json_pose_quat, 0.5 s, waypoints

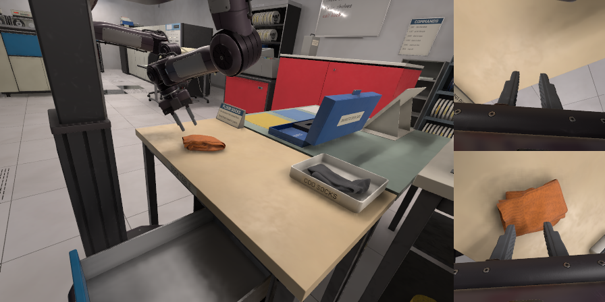R 231 65 269, 39 -27 -88, 80 -38 47, 40. L 286 261 309, 15 3 -99, -82 56 -11, 28. Base. Camera -154 -623 530, 59 69 -42, 78 -62 8
{"right": {"position": [0.231, 0.065, 0.269], "rotation": [0.224, 0.824, 0.510, 0.101], "gripper": 0.040}, "left": {"position": [0.286, 0.261, 0.309], "rotation": [0.072, -0.467, 0.881, -0.022], "gripper": 0.028}, "base": [0.000, 0.000, 0.000]}

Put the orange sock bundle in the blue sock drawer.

{"right": {"position": [0.248, 0.051, 0.272], "rotation": [0.178, 0.740, 0.647, 0.048], "gripper": 0.059}}
